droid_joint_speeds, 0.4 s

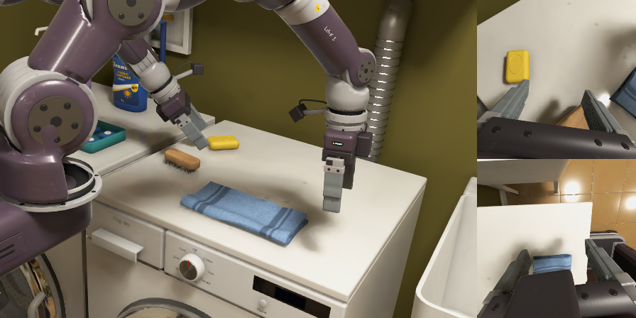R joints 30 34 28 68 -6 47 56, 475 -443 974, 0 -8 -100, -99 -14 1, 94. L joints -14 58 14 66 71 23 76, 645 -38 924, 42 -48 -77, -80 -59 -7, 88. Torso joints 750. Camera -364 -692 1400, 80 44 -41, 51 -86 9

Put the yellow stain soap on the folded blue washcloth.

[0.12, -0.12, 0.01, 0.09, 0.02, 0.01, -0.29, 0.00, 0.11, 0.06, 0.38, -0.47, 1.09, -0.13, -0.58, 0.06, 0.000]
